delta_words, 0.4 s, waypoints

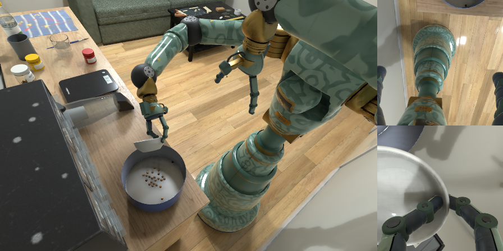R -24 415 270, 32 51 -80, 81 -58 -4, 0, tips 0 -2 95, 0 6 96. L 120 243 278, 0 100 0, -58 0 81, 83, tips 0 50 96, 0 -49 97. Camera 1436, 10 78 61, 99 -12 0

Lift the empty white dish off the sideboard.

R left 32 down 10 away 62 tipaway 25 ccw 1 tipleft 9t500523482i500466464 L tipaway 0
